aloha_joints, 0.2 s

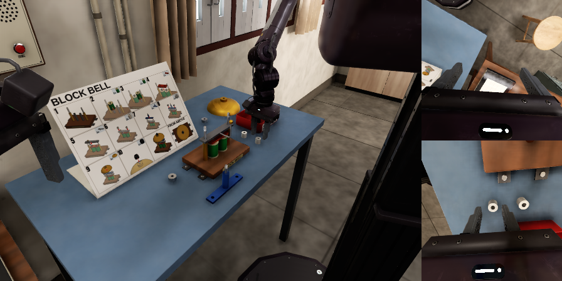R joints 64 62 -125 113 -37 -31 -117, 254 -268 863, 0 0 -100, 92 -40 0, 37. L joints -32 125 12 100 -60 24 120, 450 441 1158, 0 0 -100, 0 100 0, 110. Torso joints 920. Base. Camera 180 572 1382, 25 -79 -56, -96 -29 0
[-0.557, 2.173, 0.203, 1.742, -1.050, 0.422, 2.090, 1.00, 1.114, 1.088, -2.176, 1.969, -0.639, -0.543, -2.049, 0.34, 0.920, 0.000, 0.000, 0.000]

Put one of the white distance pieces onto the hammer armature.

[-0.561, 2.175, 0.205, 1.739, -1.049, 0.424, 2.090, 1.00, 1.082, 1.049, -2.176, 1.914, -0.604, -0.532, -2.059, 0.43, 0.920, 0.000, 0.000, 0.000]
